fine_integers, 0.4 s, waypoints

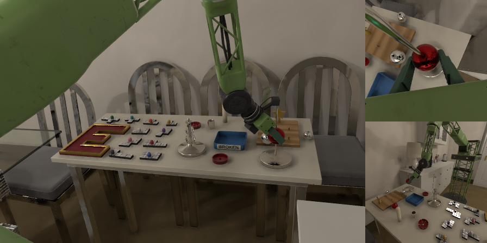R 1000 -97 91, 50 -41 -77, -64 -77 -1, 54. Base. Camera 58 -339 601, 76 50 -41, 51 -86 -10
99985,-9735,9118,25894,-9477,9462,5407,0,0,0

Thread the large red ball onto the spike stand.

99886,-9770,5547,25861,-9473,9413,4833,-8,19,-2
